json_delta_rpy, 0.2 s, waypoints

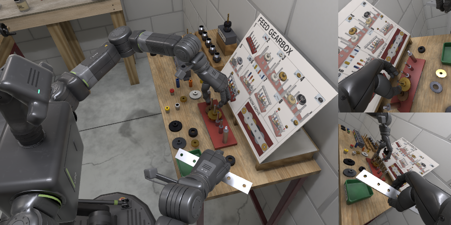R 508 -107 137, 25 28 -93, 62 69 37, 26, tips 15 25 124, 24 66 125, 6 67 124, -10 43 56, -22 42 51. L 590 168 112, -1 0 -100, -82 57 1, 30, tips 15 -24 124, 24 -69 126, 6 -69 125, -10 -40 66, -21 -39 59. Base. Camera 404 -448 782, 2 67 -74, 98 -14 -10

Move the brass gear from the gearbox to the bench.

{"right": {"position": {"x": -0.1, "y": 0.1, "z": 1.0}, "grip": 0.12, "thumb": {"thumb_x": 2.4, "thumb_y": 24.9, "thumb_z": -7.9}, "index": {"index_x": -1.2, "index_y": -12.0, "index_z": -2.9}, "middle": {"middle_x": -0.5, "middle_y": -10.9, "middle_z": -4.6}, "ring": {"ring_x": -0.1, "ring_y": 0.3, "ring_z": -0.1}, "little": {"little_x": 0.4, "little_y": 0.0, "little_z": -0.1}}, "left": {"position": {"x": 3.2, "y": -0.5, "z": -10.2}, "rotation": {"roll": 0.0, "pitch": -0.4, "yaw": 0.1}, "thumb": {"thumb_x": 0.2, "thumb_y": -0.6, "thumb_z": 0.0}, "index": {"index_x": 0.0, "index_y": -0.1, "index_z": 0.0}, "middle": {"middle_x": 0.0, "middle_y": -0.1, "middle_z": 0.0}, "ring": {"ring_x": 0.0, "ring_y": 0.0, "ring_z": 0.1}, "little": {"little_x": 0.2, "little_y": 0.0, "little_z": 0.0}}, "base": {"forward": -0.1, "left": 0.0, "turn_left": 0.0}}
